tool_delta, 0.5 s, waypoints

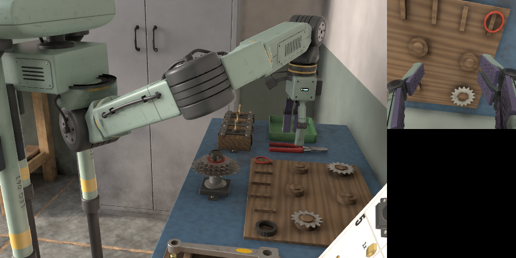R 250 335 906, -1 100 0, 3 0 100, 78. Base. Camera 459, 0 34 94, 100 0 0

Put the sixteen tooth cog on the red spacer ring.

R379529522501499486500 B500500500
